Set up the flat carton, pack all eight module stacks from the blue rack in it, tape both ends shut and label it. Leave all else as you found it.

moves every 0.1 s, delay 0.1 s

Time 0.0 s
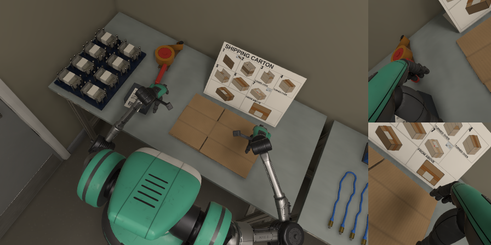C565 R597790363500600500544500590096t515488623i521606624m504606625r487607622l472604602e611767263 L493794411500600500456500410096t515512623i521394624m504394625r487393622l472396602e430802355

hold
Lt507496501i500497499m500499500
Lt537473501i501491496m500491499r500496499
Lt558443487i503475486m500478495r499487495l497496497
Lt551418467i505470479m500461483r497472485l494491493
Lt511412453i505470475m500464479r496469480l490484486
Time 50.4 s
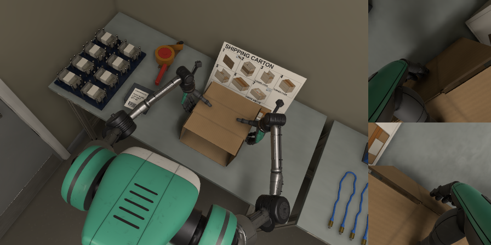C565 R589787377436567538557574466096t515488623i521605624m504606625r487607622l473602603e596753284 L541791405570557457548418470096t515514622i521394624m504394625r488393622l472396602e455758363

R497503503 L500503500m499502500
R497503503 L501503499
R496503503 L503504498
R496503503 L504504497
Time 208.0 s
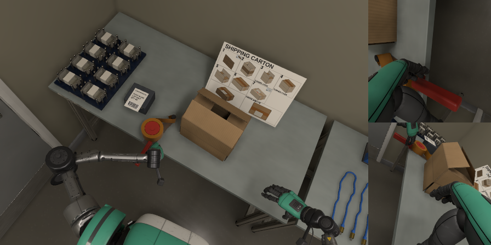C565 R608776290488598513435482574096t515488623i521605625m504606625r487606622l472605602e610717190 L479808346438577515428451450096t515512623i521394624m504394625r487393621l472399604e407754323

L499506499493514510500e510499507
L499507499493514510500
L499507500493514511500
L499506500493514511500
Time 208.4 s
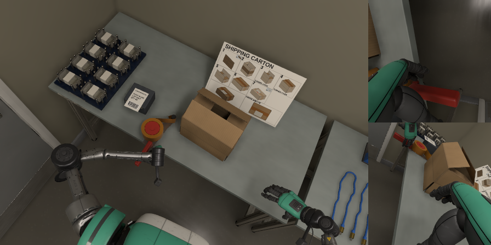C565 R608776290488598513435482574096t515488623i521605625m504606625r487606622l472605602e610718190 L478811346430568521429436471096t515512623i521394624m504394625r487393621l472399604e411754325

L498507500493514510500
L498507500492514510500
L498507500492514511500
L499507501493514511500
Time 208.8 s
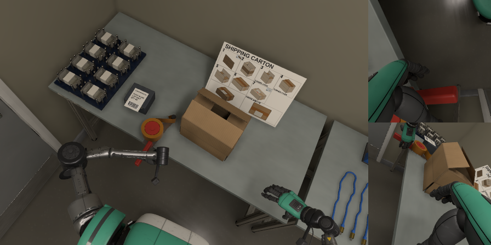C565 R608776290488598513435482573096t515488623i521605625m504606625r487606622l472605602e610718190 L477813347425559530437422495096t515512623i521394624m504394625r487393621l472399604e415755328

L499507501493513511500
L499507502493513510500
L499507502493513510500
L499506502494511508500
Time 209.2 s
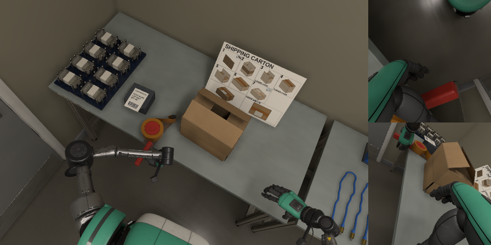C565 R608776290488598513435482574096t515488623i521605625m504606625r487606622l472605602e610718190 L476816348423551539451414514096t515512623i521394624m504394625r487393621l472399604e421756330

L500504502495508506500
L500502502498505503500
hold
L499499499500500500500
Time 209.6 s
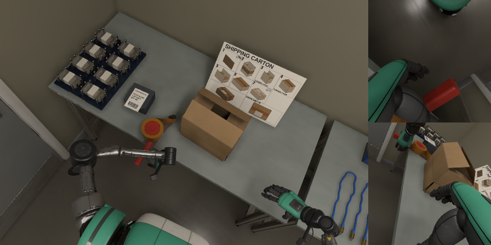C565 R608776290488598513435482574096t515488623i521605625m504606625r487606622l472605602e610718190 L476818349424547545459412524096t515512623i521394624m504394625r487393621l472399604e424757331

hold
L500500500
hold
hold
hold
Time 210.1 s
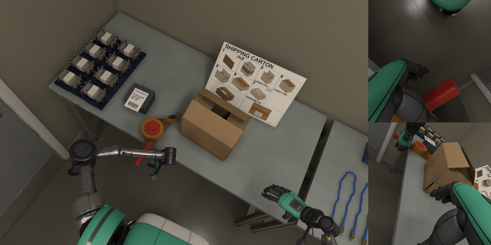C565 R608776290488598513435482574096t515488623i521605625m504606625r487606622l472605602e610718190 L476818349424547544459412524096t515512623i521394624m504394625r487393621l472399604e424757331

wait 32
L497502502
L493504505
L489507508
L487508509
L486509509e491497496
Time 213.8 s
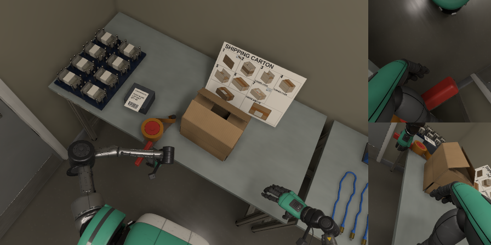C565 R608776290488598513435482574096t515488623i521605625m504606625r487606622l472605602e610718190 L474819350424547544459412524096t515512623i521394624m504394625r487393621l472399604e422757330

L487508509
L487508509
L486509509
L486508510
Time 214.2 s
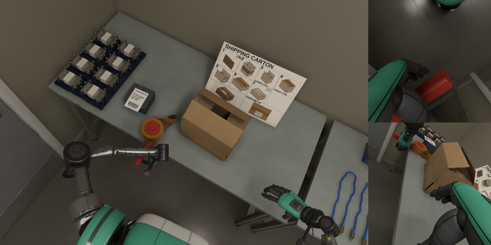C565 R608776290488598513435482573096t515488623i521605625m504606625r487606622l472605602e610718190 L468823354424547544459412524096t515512623i521394624m504394625r487393621l472399604e418757328

L487508510
L489507508
L492505505
L495503502
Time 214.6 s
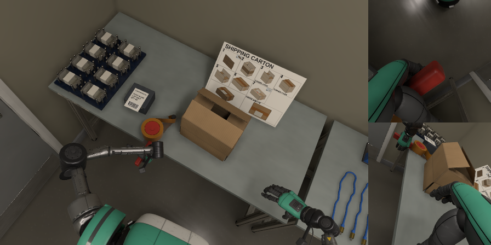C565 R608776290488598513435482574096t515488623i521605625m504606625r487606622l472605602e610718190 L464826358424547544459412524096t515512623i521394624m504394625r487393621l472399604e415757327

hold
hold
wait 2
Li500499499m500511501r500507501l500509504
Li501507502m500513501r500513503l496508504
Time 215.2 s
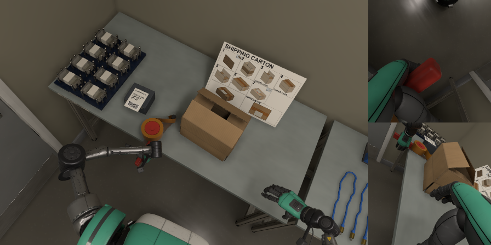C565 R608776290488598513435482574096t515488623i521605625m504606625r487606622l472605602e610718190 L462827359424547544459412524096t515512623i521394624m504394625r487393621l472399604e414757326

Li502513504m499513501r498513502l497512505
Li503513503m499513499r496514501l498512504
Li503514502m500513499r497514501l498512503
L500499500i502514501m501513498r499513500l499512502
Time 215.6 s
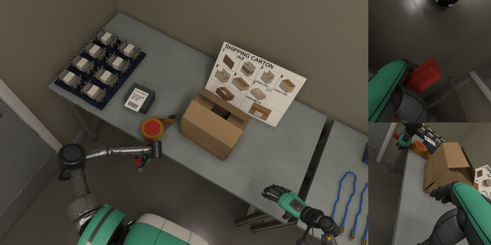C565 R608776290488598513435482574096t515488623i521605625m504606625r487606622l472605602e610718190 L462827359424547544459412524089t515512623i523407628m503410626r485408623l470414610e414757326

Li501514501m502513498r501513499l500512502
Li500514500m501512497r502513498l500512501
Li499513499m501512496r502513498l501512500
Li498513498m500512495r502512497l501512499
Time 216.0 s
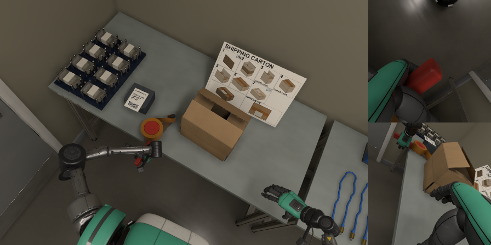C565 R608776290488598513435482574096t515488623i521605625m504606625r487606622l472605602e610718190 L462827359424547544460412524072t515513623i525425629m505427623r485425623l469430613e414757326

Li498513497m500511495r501512496l503511499
Li498513497m500511495r501512496l504511498
hold
hold
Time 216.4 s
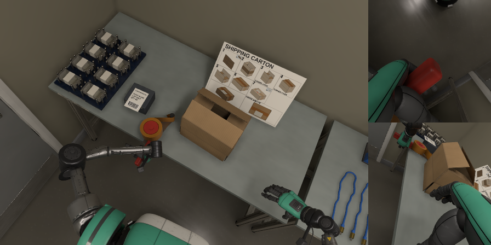C565 R608776290488598513435482574096t515488623i521605625m504607625r487606622l472605602e610718190 L462827359423547544460412524057t515513623i523442626m505441617r487441619l471443612e414757326

hold
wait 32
Lt499507497i499509496m500510493r502511494l501500500
Lt498516493
Lt498517491i499508496m501509493r502510494
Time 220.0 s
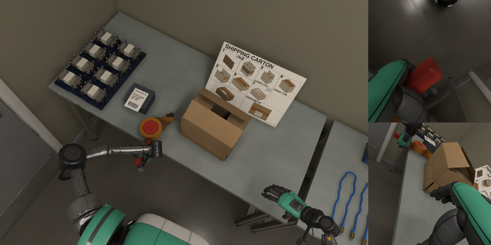C565 R608776290488598513435482574096t515488623i521605625m504606625r487606622l472605602e610718190 L462827359423547544460412524053t516513623i522446625m505445615r487446617l473447611e414757326

Lt497512493i499505497m502508492r501509493
Lt497510493i499504497m502508492r501509492
Lt497505496i499503497m500507491r501509492
Lt498502498i500503497m500507491r501508492
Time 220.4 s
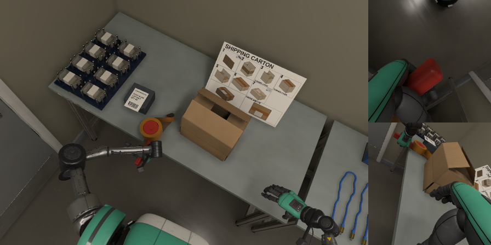C565 R608776290488598513435482574096t515488623i521605625m504606625r487606622l472605602e610718190 L462827359423547544460412524058t513531614i520458619m506460603r490462607l473446611e414757326

Lt499500500i500503497m499506491r501507491
Lt501498502i500503497m500506491r501507491
hold
hold
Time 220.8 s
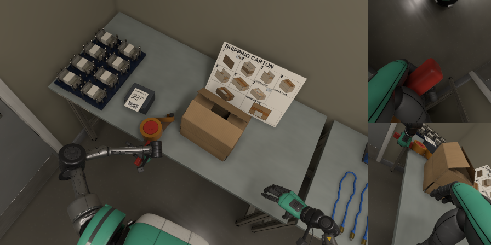C565 R608776290488598513435482574096t515488623i521605625m504606625r487606622l472605602e610718190 L462827359424547544460412524054t511533612i520461616m506467593r491470597l473446611e414757326

hold
hold
hold
hold
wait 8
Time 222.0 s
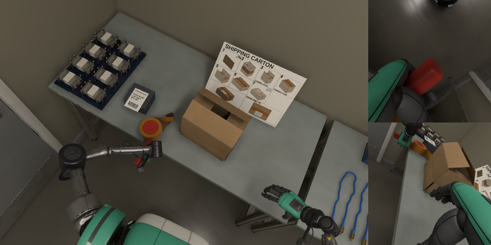C565 R608776290488598513435482574096t515488623i521605625m504606625r487606622l472605602e610718190 L462827359424547544460412524048t513529615i520462614m506470589r491474593l473446611e414757326

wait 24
Lt501503498i500500498m500502493r500501495l500498500
Lt501504497i500502497r501504492
Lt501504497i500502497m500502493r501503492
Lt500503498i499503496m500500495r500502494
Lt497500499m500499496r500500496l500499500
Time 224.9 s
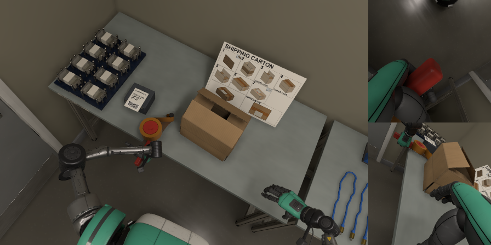C565 R608776290488598513435482574096t515488623i521605625m504606625r487606622l472605602e610718190 L462827359424547544460412524050t514532613i520464612m506472583r492476587l473444611e414757326

Lt495499500i499502496m500498496r500500496
Lt495497501i500502496m500498496r500499496l500499500
Lr500499496l500499500
hold
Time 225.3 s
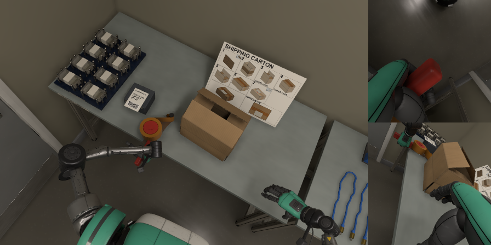C565 R608776290488598513435482574096t515488623i521605625m504606625r487606622l472605602e610718190 L462827359424547544460412524048t510532612i519467607m506470576r492477580l473443611e414757326

hold
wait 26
Rt505502501i501504499
Rt533523502i502509496m500508499r500503499
Rt556553490i503524487m500519496r499514495l497504498
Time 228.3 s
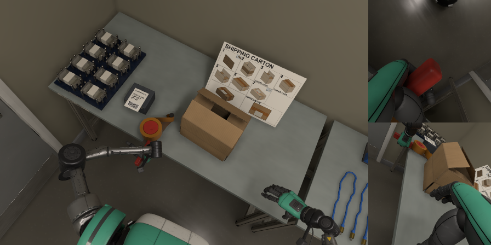C565 R608776290488598513435482574096t516488623i521605624m504606625r487606622l472605602e610718190 L462827359424547544460412524046t508530614i519468605m506469575r492476578l473442611e414757326

Rt554580470i504529480m501532489r497525488l494509493
Rt518589454i504527479m501532484r496527484l490516485
Rt485569460i503515486m501522486r497518487l491515485
Ri502508491m500511491r498510492
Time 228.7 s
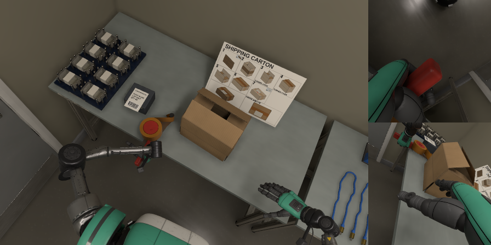C565 R608776290488598513435482574067t579550606i524631610m504633618r485625614l468609599e610718190 L462827359424547544460412524046t508530614i519468605m506469575r492476578l473442611e414757326

Rt489512493i501504495m500508493r499508492
Rt493504498i500503496m500506494r499507494
Ri498492508m499489510r502489509l503495506
Ri497491509m499489510r503490510l505493507
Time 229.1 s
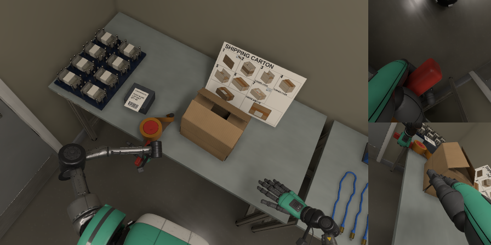C565 R608776290488598513435482574029t559602575i526641601m505651604r483642601l461620589e610718190 L462827359424547544460412524046t508530614i519468605m506469575r492476578l473442611e414757326

Ri497492507m499489510r503490509l505493506
Ri498492506m500488508r502488508l503493506
Ri498492506m500488508r502488508l502493505
Ri499490506m500487508r501488507l501493504
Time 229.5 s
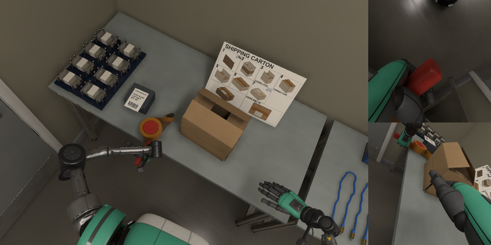C565 R608776290488598513435482574015t555604574i523629611m504638616r486630611l467610598e610718190 L462827359424547544460412524046t508530614i519468605m506469575r492476578l473442611e414757326

Ri499490506m500489505r501488506
Ri499491505
Ri499490505m500494502r500492503l500497502
Ri500491504m500494501r500495501l500496502
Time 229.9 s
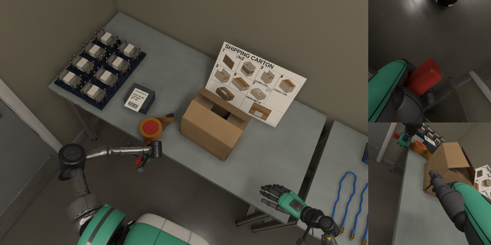C565 R608776290488598513435482574000t555604574i521615620m504623624r487614620l468603602e610718190 L462827359424547544460412524046t508530614i519468605m506469575r492476578l473442611e414757326

Ri500493503r500496501l500497502
Rm500495501r500496500l500501500
Rm500495501l500501500
Rm500495500l500503499
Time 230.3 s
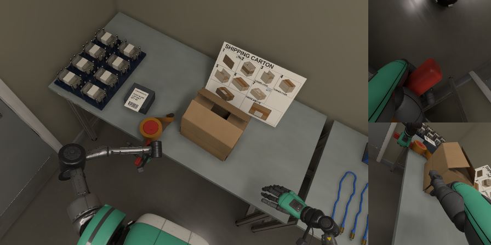C565 R608776290488598513435482574000t555604574i521606624m504617625r487608622l468601604e610718190 L462827359424547544460412524046t508530614i519468605m506469575r492476578l473442611e414757326

R502498502502501501500m500496500
R505496507506504502500m500496500
R508494512510507504500m500496500
R511493516514509506500m500496500
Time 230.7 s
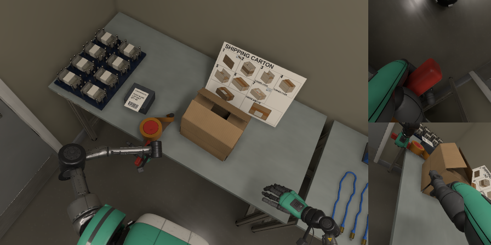C565 R609775292487598517436479574000t555604574i521606624m504611626r487606621l468601604e611719189 L462827359424547544460412524046t508530614i519468605m506469575r492476578l473442611e414757326

R515490521518511508500
R518488525521514509500
R520487530522516510500
R520487535522517512500
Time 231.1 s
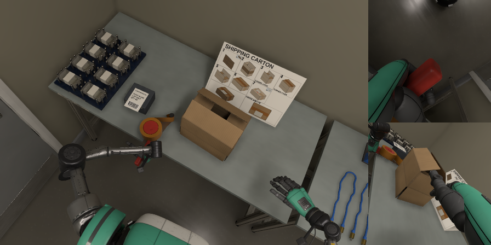C565 R614772299482591538449459575000t555604574i521606624m504607626r487606621l468600605e613730185 L462827359424547544460412524046t508530614i519468605m506469575r492476578l473442612e414757326

R519488539522517514500
R516489544521518514500e507549517
R511491550518518515500e506546527
R500490557515516515500e506542538
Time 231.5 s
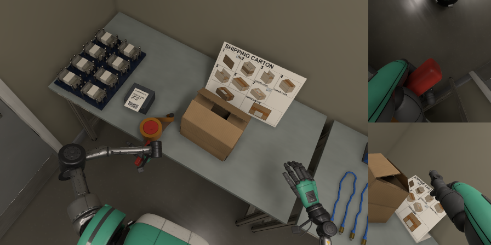C565 R623766318481568571481427565000t555604574i521606624m504607626r487606621l469600605e615748189 L462827359424547544460412524046t508529614i519468605m506469575r492476578l473442612e414757326

R489493562511514515500e504536546 Lt489500498i500502496m500498497r500499496
R476495565507511513500 Lt489501497
R464492567503508510500 Lt489501496m500498497l500499500
R451492565499506507500e495511563 Lt491501495i499501496m499498497r500498497
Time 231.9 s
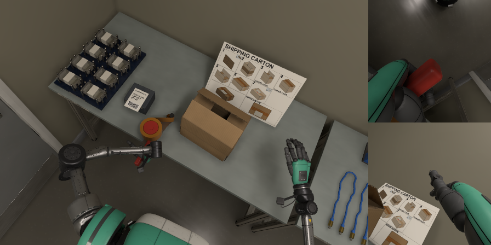C565 R619762343483552584509416554000t555604574i521606624m504607626r487606621l469600605e617762207 L462827359424547544460412524046t500530612i519469602m506468573r492475575l473442612e414757326

R440490561495504504500 Lt494500497m499498497r500498497l500499500
R432491554492501500500e489493561 Lt500500501i500500497m499498497r500498497l500499500
R429491545491500496500 Lt505498504i500500497m499498497r499498497
R430493536491499494500
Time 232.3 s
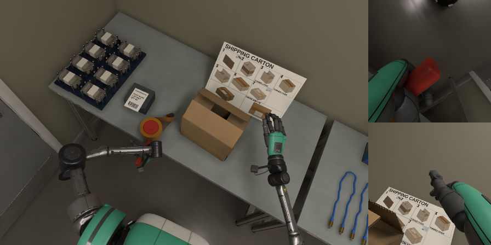C565 R596759368484556581518420558000t555604574i521606624m504607626r487606621l469600605e615763233 L462827359424547544460412524047t493530609i518470598m505466570r492473571l473440612e414757326

R435493527491499491500e483477545 Lt497500499i500501496r499498497
R442494520491499489500 Li500501496r500498497
R451495513492499489500e484475532 Li500500496r500498497
R460498508493499490500 Lt496499499i500500496r500498496
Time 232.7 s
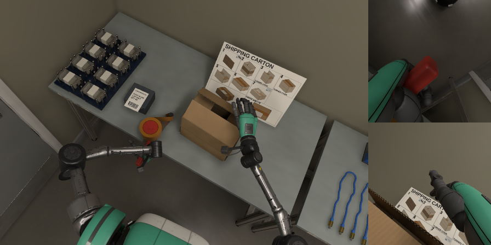C565 R570757381490568573508427568000t555604574i521606624m504607626r487606621l469600605e608755252 L462827359424547544460412524045t493528611i519471594m504465569r491471568l473439612e414757326

R471498505495500492500e488483518 Lt495499499i500500497
R481498503497500494500 Lt497499499i500500496r501498496
R490499500 Lt496499499m500499499r501498496
R496500499499500499500 Lt496500498i500500497
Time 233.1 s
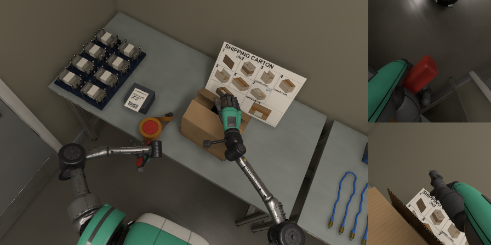C565 R558757383497574568500432574000t555604574i521606624m504607626r487606621l469600605e602748260 L462827359424547544460412524044t489526610i519471590m504465569r491470566l473439612e414757326

Lt499500499i500499496m500499498r500499496
hold
hold
hold
hold
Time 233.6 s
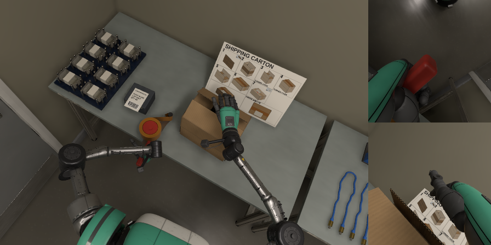C565 R556757383499575567499433575000t555604574i521606624m504607626r487606621l469601604e602747261 L462827359424547544460412524045t487527609i519470584m505464568r492470566l473439612e414757326

hold
R500499499
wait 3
R501505500
R502512501
R502520501
R501523501e500511499
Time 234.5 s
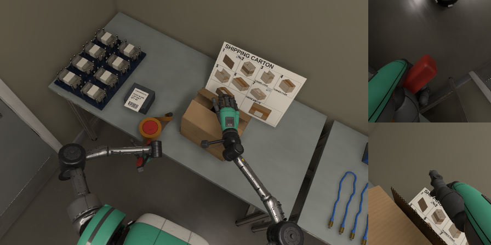C565 R556759384499575567499433575000t555604574i521606624m504607626r487606621l469601604e602749261 L462827359424547544460412524045t487527609i519470584m505464568r492470566l473439612e414757326

R500524500
R499522499
R497517495
R494513492
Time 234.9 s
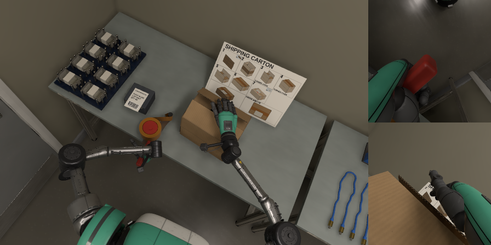C565 R557769384499575567499433575000t555604574i521606624m504607626r487606621l468601604e602754260 L462827359424547544460412524045t487527609i519470584m505464568r492470566l473439612e414757326

R495511491
R495512492
R497512493i500498501
R497512493i500497501m500499499
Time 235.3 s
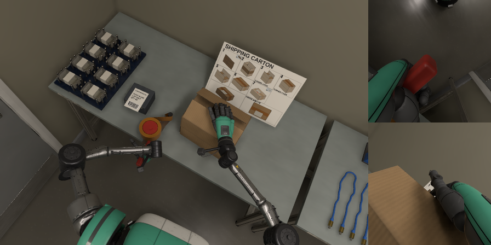C565 R555773381499574567499433574000t555604574i521607624m504607626r487606621l468601604e602758259 L462827359424547544460412524045t487527609i519470584m505464568r492470566l473439612e414757326

R497513494i499496502m500498499
R496514495i499494502m500497499
R497516496m500496500e500504499
R498514496498500499500i500490503m500499501
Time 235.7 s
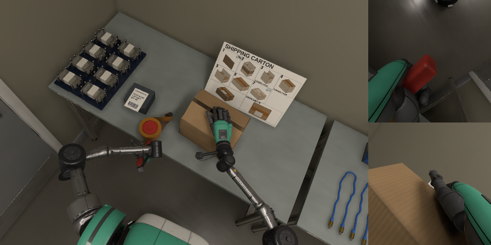C565 R553778378498574567499433574000t555604574i521607624m504606625r487606621l468602604e603762257 L462827359424547544460412524045t487527609i519470584m505464568r492470566l473439612e414757326

R498514496497500499500i501491503m500501501
R498514496497500500500i502492503m500502501
R498515496497500500500i502496501
R499515496497500499500i502499500
